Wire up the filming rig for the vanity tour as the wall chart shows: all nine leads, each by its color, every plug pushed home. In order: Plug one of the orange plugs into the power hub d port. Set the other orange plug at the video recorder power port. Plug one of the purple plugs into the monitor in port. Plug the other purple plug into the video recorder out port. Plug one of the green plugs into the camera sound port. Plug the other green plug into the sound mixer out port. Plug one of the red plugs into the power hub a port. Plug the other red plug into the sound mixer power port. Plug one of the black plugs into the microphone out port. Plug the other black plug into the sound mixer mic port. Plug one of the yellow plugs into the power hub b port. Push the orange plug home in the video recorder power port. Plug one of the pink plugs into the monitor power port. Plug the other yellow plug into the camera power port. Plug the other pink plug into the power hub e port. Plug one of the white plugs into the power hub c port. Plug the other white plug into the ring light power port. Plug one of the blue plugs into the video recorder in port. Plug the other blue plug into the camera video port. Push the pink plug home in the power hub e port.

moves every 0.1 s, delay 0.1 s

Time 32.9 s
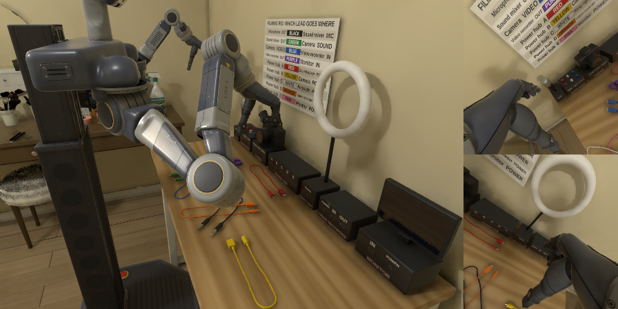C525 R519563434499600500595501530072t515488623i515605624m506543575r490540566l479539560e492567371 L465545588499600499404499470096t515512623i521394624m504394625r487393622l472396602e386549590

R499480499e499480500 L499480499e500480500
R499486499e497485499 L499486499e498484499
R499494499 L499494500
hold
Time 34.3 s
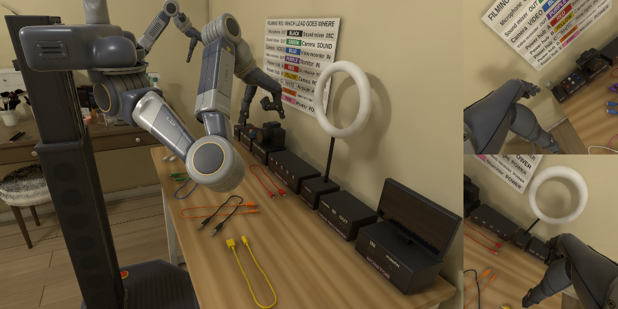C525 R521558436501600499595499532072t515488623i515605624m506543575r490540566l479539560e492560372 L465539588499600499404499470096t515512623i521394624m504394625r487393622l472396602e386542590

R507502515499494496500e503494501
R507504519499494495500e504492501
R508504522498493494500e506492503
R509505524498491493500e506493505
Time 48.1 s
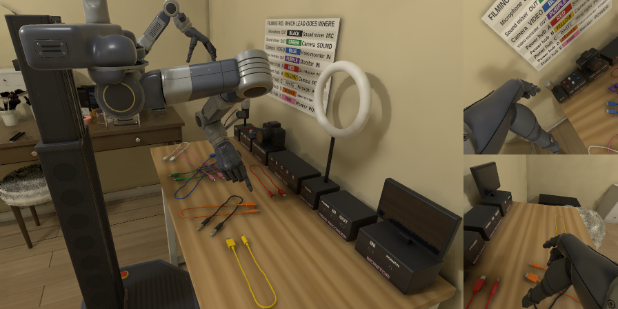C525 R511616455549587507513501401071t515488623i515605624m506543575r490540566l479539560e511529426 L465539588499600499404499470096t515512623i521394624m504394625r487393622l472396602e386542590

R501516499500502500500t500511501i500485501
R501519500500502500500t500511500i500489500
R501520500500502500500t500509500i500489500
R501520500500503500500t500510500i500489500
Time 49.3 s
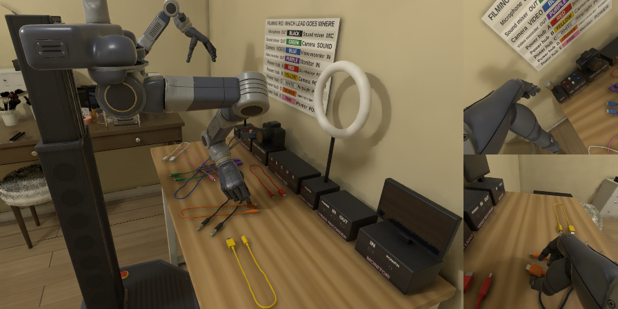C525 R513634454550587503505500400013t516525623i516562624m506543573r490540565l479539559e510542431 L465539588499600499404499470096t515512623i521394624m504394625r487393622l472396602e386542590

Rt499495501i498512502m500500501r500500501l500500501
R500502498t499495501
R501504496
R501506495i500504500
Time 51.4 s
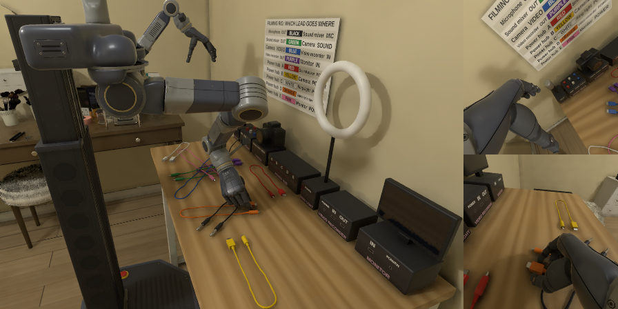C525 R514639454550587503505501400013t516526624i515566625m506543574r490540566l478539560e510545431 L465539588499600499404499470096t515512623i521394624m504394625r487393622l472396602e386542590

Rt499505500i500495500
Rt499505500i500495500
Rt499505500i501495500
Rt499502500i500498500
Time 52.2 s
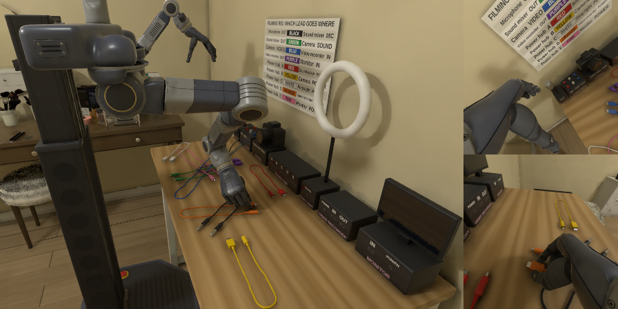C525 R514639453550587503505501400004t516532624i516560625m506544572r490540564l479539557e510545431 L465539588499600499404499470096t515512623i521394624m504394625r487393622l472396602e386542590

R500498499t501523491i504477490m500500497r500500497l501501497
R501492500t500517494i503483493m500500497r500500497
R502486501t501517494m500500497r500500497l500500498
R505483503500499500500t503517495m500500497r500500497l500500498
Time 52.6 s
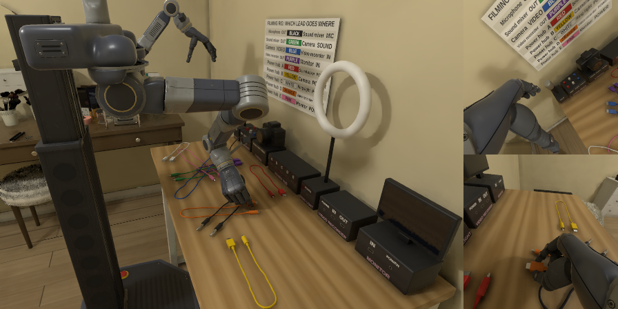C525 R514636454550587503505500400005t514532624i517560625m506544568r490540560l479540554e510543430 L465539588499600499404499470096t515512623i521394624m504394625r487393622l472396602e386542590

R508484506500497500500
R511486511500495500500t504517494m500500497r500501498l500501498
R513489515500493499500
R516492519500493499500
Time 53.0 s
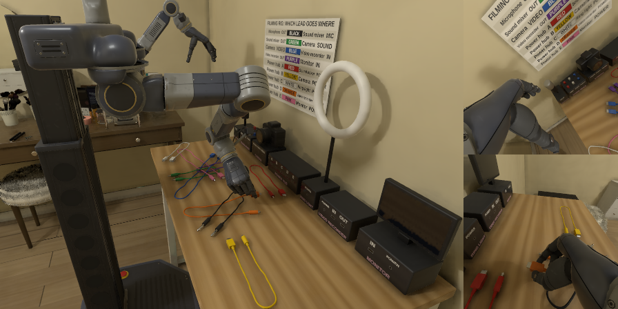C525 R519630459549587506513500401005t516531624i516560625m507544565r491541558l479541552e510537431 L465539588499600499404499470096t515512623i521394624m504394625r487393622l472396602e386542590

R518494521500493500500i503483494m500501498r499501499l500501499
R517496520500493500500
R516497519501493500500
R516499519501494500500r500501499
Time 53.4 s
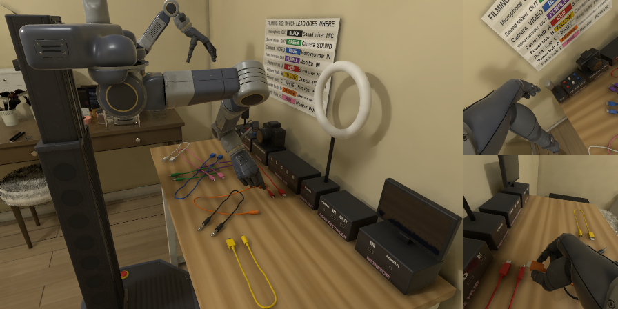C525 R527628468548587512523500403006t517532624i516560625m507545563r490541557l478542551e510535435 L465539588499600499404499470096t515512623i521394624m504394625r487393622l472396602e386542590

R516501518500494500500e499506506
R516503517500494500500e499512502
R517504516501495500500e500514499
R516504515501495500500
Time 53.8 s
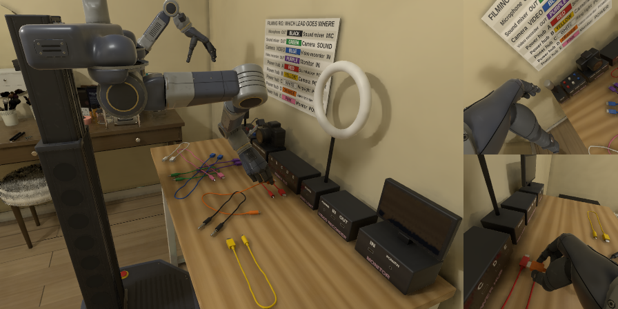C525 R535629477547587516531501405006t517532624i516560625m507545563r490542556l478542551e509540436 L465539588499600499404499470096t515512623i521394624m504394625r487393622l472396602e386542590

R514504513500496500500
R510504510500496499500
R506504507
R503502502
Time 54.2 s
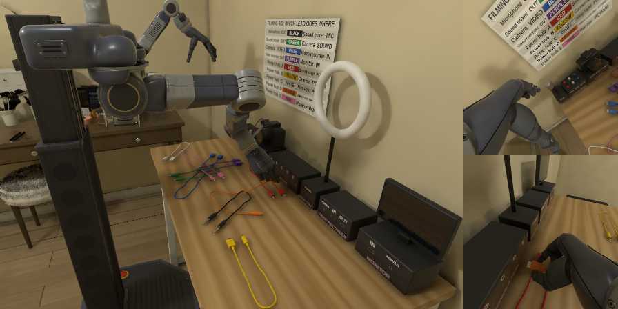C525 R540631482546587518536500407006t517532624i516560625m507545563r490542556l478542551e508542439 L465539588499600499404499470096t515512623i521394624m504394625r487393622l472396602e386542590

hold
hold
R499499499
R499499499500499500500
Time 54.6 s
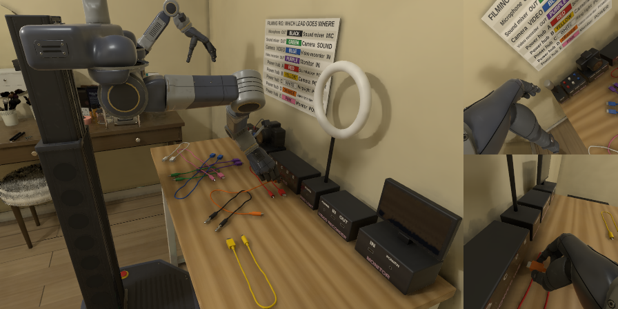C525 R540631482546587518536500407006t517532624i516560625m507545563r490542556l478542551e508542439 L465539588499600499404499470096t515512623i521394624m504394625r487393622l472396602e386542590

hold
hold
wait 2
R502499500
R505499501
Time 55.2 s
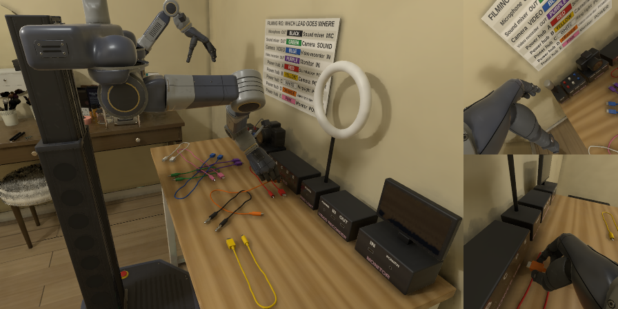C525 R540631482546587518537500407006t517532624i516560625m507545563r490542556l478542551e508542439 L465539588499600499404499470096t515512623i521394624m504394625r487393622l472396602e386542590

R506499503
R507499504
R506499502
R504499501
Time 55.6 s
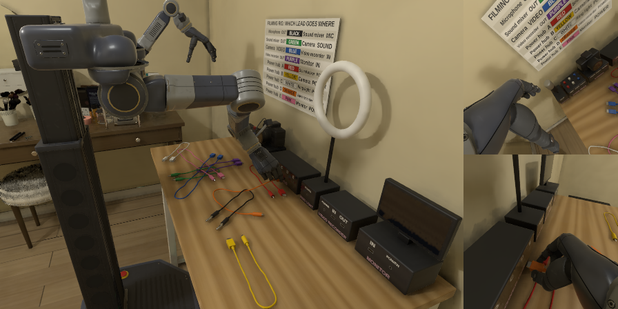C525 R543631484546587518537500407006t517532624i516560625m507545563r490542556l478542551e508542440 L465539588499600499404499470096t515512623i521394624m504394625r487393622l472396602e386542590

hold
hold
hold
hold
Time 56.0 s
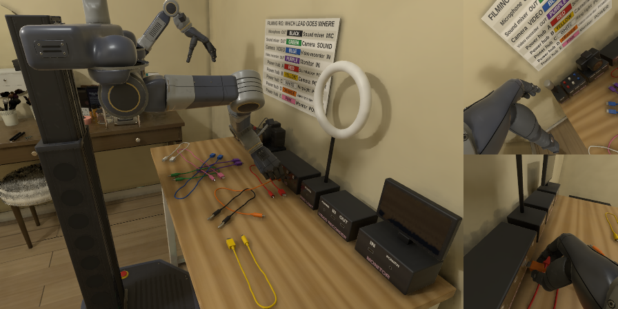C525 R544631484546587518537500407006t517532624i516560625m507545563r490542556l478542551e508542440 L465539588499600499404499470096t515512623i521394624m504394625r487393622l472396602e386542590

hold
R500499499
R501499499
R502499499
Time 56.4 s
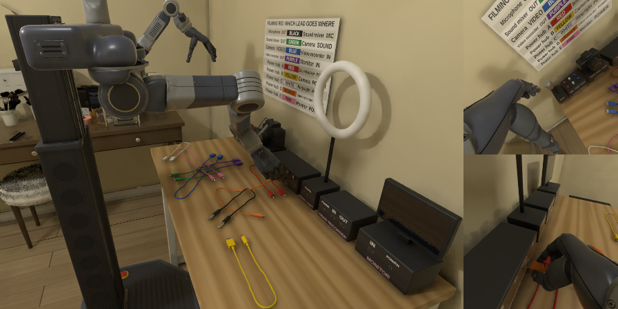C525 R544631484546587518537500407006t517532624i516560625m507545563r490542556l478542551e508542440 L465539588499600499404499470096t515512623i521394624m504394625r487393622l472396602e386542590

hold
R501499499
R502499500
R502499500
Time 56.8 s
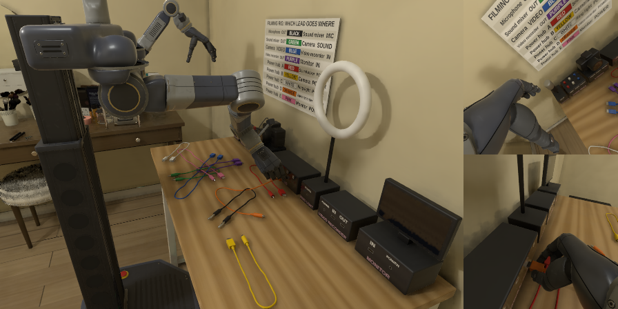C525 R545631484546587518537500407006t516532624i516560625m507545563r490542556l478542551e508542440 L465539588499600499404499470096t515512623i521394624m504394625r487393622l472396602e386542590

R502499500t503521493i504478491r500501500
Rt504525491i505475488
Rt504528488i504471485
Rt505531486i504467482
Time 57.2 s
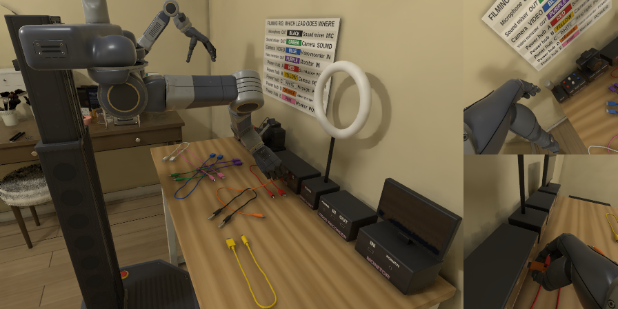C525 R545631484546587518537500407005t516532624i517560625m507545563r490543556l478542551e508542440 L465539588499600499404499470096t515512623i521394624m504394625r487393622l472396602e386542590

Rt506536483i507466481
Rt507537482i508465480
R502500499
hold
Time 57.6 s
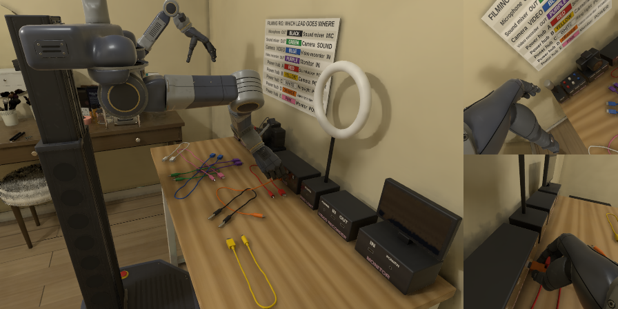C525 R545631484546587518537500407005t516532624i516559625m507545563r490543556l478542551e508542440 L465539588499600499404499470096t515512623i521394624m504394625r487393622l472396602e386542590

R503499500
R505499500
R505500501
R506500501
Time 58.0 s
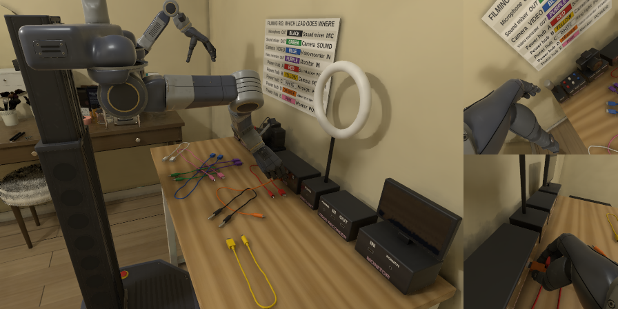C525 R546631485546587518537500407005t516532624i516559625m507545563r490543556l478542551e508542441 L465539588499600499404499470096t515512623i521394624m504394625r487393622l472396602e386542590

R506500501
R506499501
hold
hold
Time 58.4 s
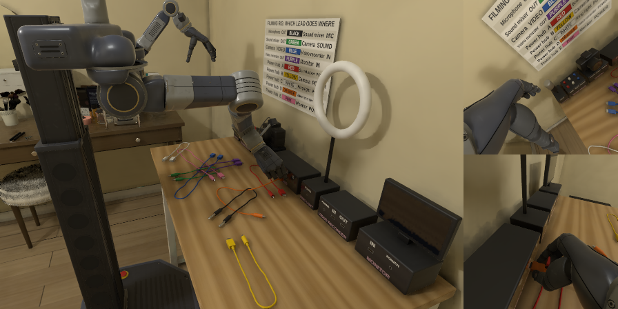C525 R547631485546587518537500407005t515532624i516559625m507545563r490543556l478542551e508543441 L465539588499600499404499470096t515512623i521394624m504394625r487393622l472396602e386542590

hold
hold
hold
hold
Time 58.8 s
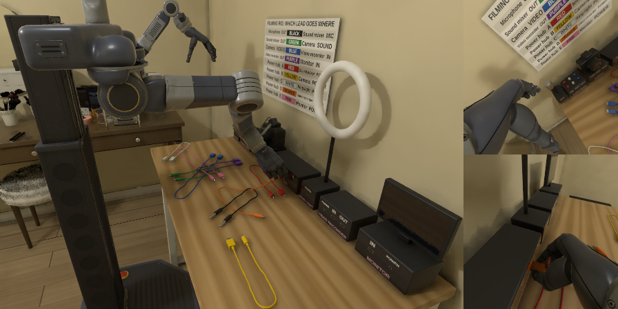C525 R547631485546587518537500407005t516532624i516559625m507545563r490543556l478542551e508543441 L465539588499600499404499470096t515512623i521394624m504394625r487393622l472396602e386542590

R504500500
R504500501
hold
hold
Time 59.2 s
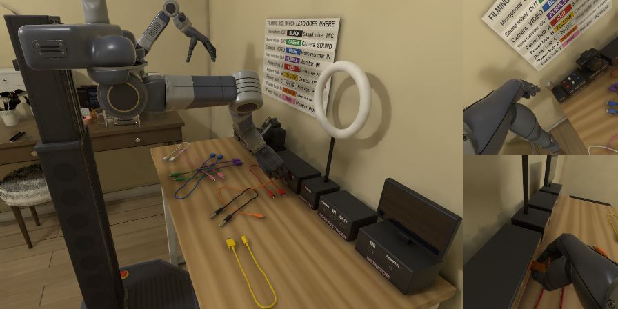C525 R547631485546587518537500407005t516532624i516559625m507545563r490543556l478542551e508543441 L465539588499600499404499470096t515512623i521394624m504394625r487393622l472396602e386542590

R503500500
R502500499
R501500499
R500499498
R499499498
R499500498
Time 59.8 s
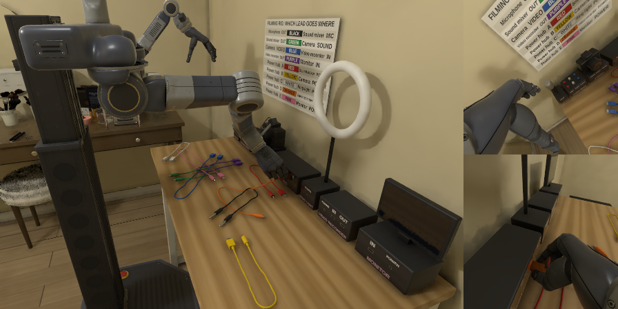C525 R547631485546587519537500407005t516532624i516559625m507545563r490543556l478542551e508542441 L465539588499600499404499470096t515512623i521394624m504394625r487393622l472396602e386542590

hold
hold
R498499498
hold
R497499498
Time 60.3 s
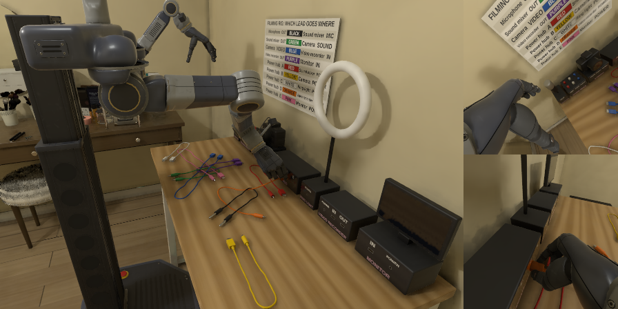C525 R547631485546587519537500407005t517532624i516559625m507545563r490543556l478542551e508542440 L465539588499600499404499470096t515512623i521394624m504394625r487393622l472396602e386542590

hold
R497499497
hold
hold
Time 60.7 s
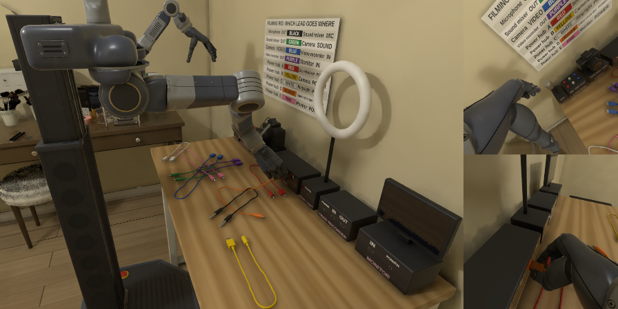C525 R546631485546587519537500407005t518532624i516559625m507545563r490543556l478542551e508542440 L465539588499600499404499470096t515512623i521394624m504394625r487393622l472396602e386542590

R498499498t502520493i503481492
R499499499t499500500i500499500
Rt500499500i500501500
R499498499t501498500i500503500
R496491498t501497500i500503500
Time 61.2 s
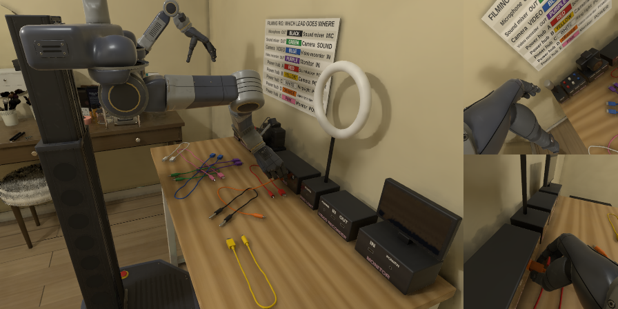C525 R546631485546587518537500407009t518529625i516561625m507545563r490543556l478542551e508542440 L465539588499600499404499470096t515512623i521394624m504394625r487393622l472396602e386542590

R493484496500501500500t500494500i500507500m500500502r500499502l500499501
R488486491500505500500t498495500m500497504r500498504l501497503
R485490485501510500500m500499507r500499503l500498505
R483494478500512500500t498499500m500500506r500499507l500499503
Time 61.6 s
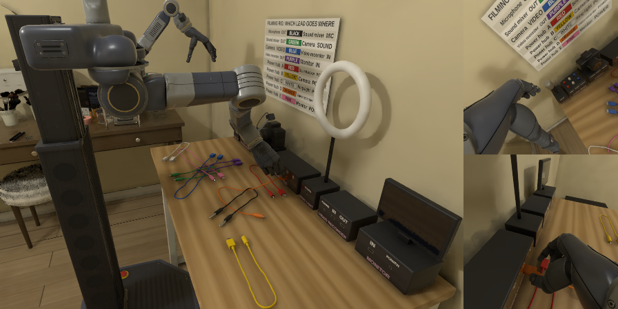C525 R542625481547587515530501405016t517524625i516568625m507543567r490541560l479539554e509538438 L465539588499600499404499470096t515512623i521394624m504394625r487393622l472396602e386542590

R483496471500513500500i499501500m500501506l500500502
R483497465500513500500m500500505l500501503
R483498463500514500500t499501500m500500502r500500502
R482500464500514500500m499500502
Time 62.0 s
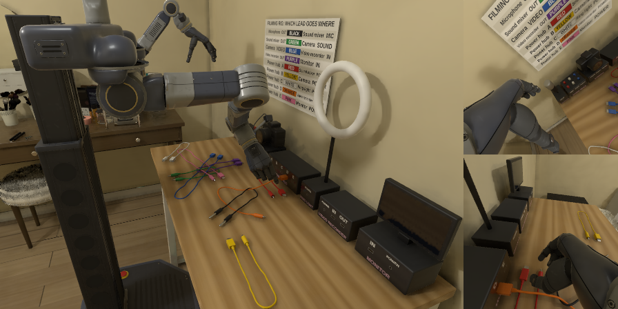C525 R534624467550587505510500400017t516524625i515569625m507543573r490541565l478540558e510537431 L465539588499600499404499470096t515512623i521394624m504394625r487393622l472396602e386542590

R482501467500513500500l500500501
R482502469500513500500
R484505472500513500500
R485509473499513500500l501499501
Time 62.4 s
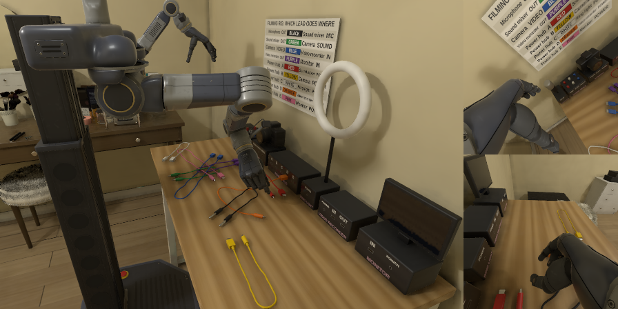C525 R527625453550587496490501401017t515524625i515569625m506543574r490541566l478540558e511538423 L465539588499600499404499470096t515512623i521394624m504394625r487393622l472396602e386542590

R485512473499512500500
R485514475500511501500e500514485
R487514478500510500500
R490512482500508500500
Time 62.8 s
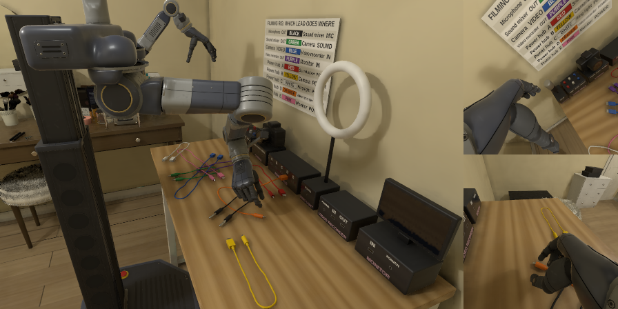C525 R521631443548587487473500404017t515524625i515569625m506543574r490541566l479539559e511544417 L465539588499600499404499470096t515512623i521394624m504394625r487393622l472396602e386542590

R493509487500506500500
R496505493
R499502497500501500500
R500500499
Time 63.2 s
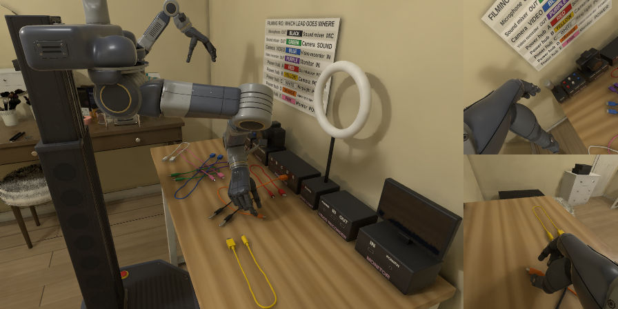C525 R519634439548586484468500405017t515524625i515569625m506543574r490541566l479539559e511546415 L465539588499600499404499470096t515512623i521394624m504394625r487393622l472396602e386542590

hold
hold
hold
R500502499500499500500
R500505500500498500500
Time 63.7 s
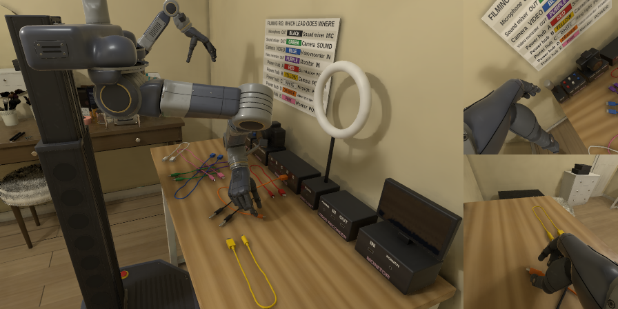C525 R519634439547587484468500405017t515524625i515569625m506543574r490541566l479539559e511546416 L465539588499600499404499470096t515512623i521394624m504394625r487393622l472396602e386542590

R499508500500497500500
R499510499501497500500
R500508499
R500505499
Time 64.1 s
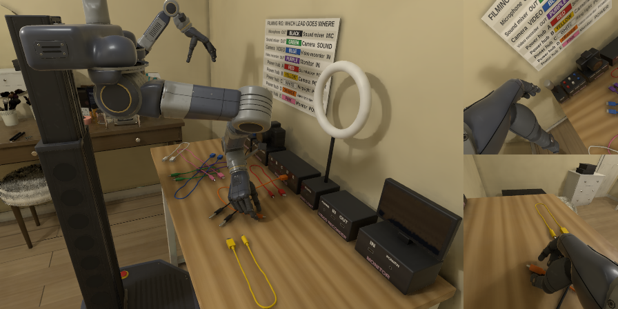C525 R519638439548587486471500404017t515524625i515569625m506543574r490541566l479539559e511548416 L465539588499600499404499470096t515512623i521394624m504394625r487393622l472396602e386542590

R499503499500500500500
hold
hold
Rt500505500i500496500
Rt500506500
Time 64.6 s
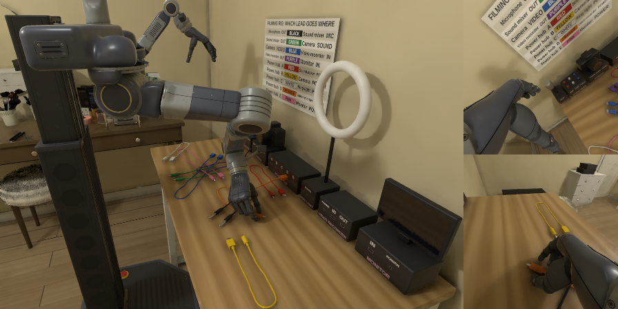C525 R519639439548587486471500404016t515525625i515569625m506543574r490541566l479539559e511548417 L465539588499600499404499470096t515512623i521394624m504394625r487393622l472396602e386542590

Ri500495500
Rt500505500i500495500
Rt500504500i500495500
Rt500505500i501495500
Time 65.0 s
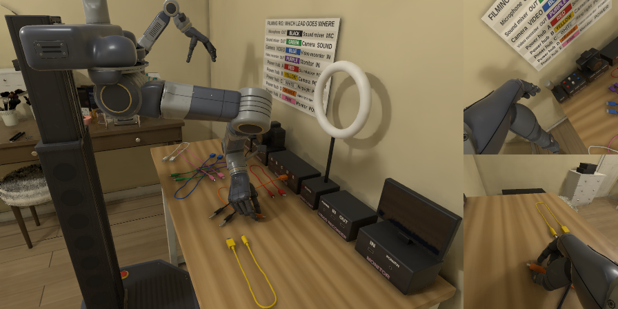C525 R519639439548587486471500404007t515531625i515564625m506543574r490541566l479539559e511548417 L465539588499600499404499470096t515512623i521394624m504394625r487393622l472396602e386542590

Rt500505500i501495500
Rt500505500i501495500
Rt500501500
Rt501514495i502486495m500500498r500500499l500500499
